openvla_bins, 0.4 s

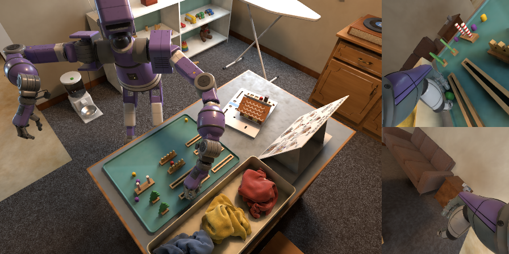R -690 23 1060, 1 65 76, -41 69 -59, 34, tips 15 22 125, 24 71 126, 6 71 125, -10 40 66. L 17 283 1033, 14 78 60, 76 -48 44, 27, tips 15 -26 124, 24 -68 125, 6 -68 125, -10 -40 66. Base. Camera 1816, -1 -65 -76

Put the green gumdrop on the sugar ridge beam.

128 128 128 128 128 128 90 128 128 128 128 128 128 128 128 128 128 128 128 128 131 131 128 128 127 72 128 128 128 128 128 128 128 128 128 128 128 128 128 128 128
